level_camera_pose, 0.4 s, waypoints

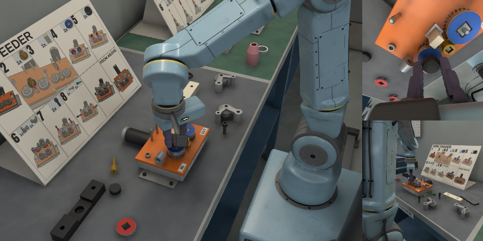R -39 612 628, 0 100 0, 88 0 48, 24. Camera 698, -2 66 75, 100 3 0
R490653407500600500588500548024

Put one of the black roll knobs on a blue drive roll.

R490653410500600500594500467015
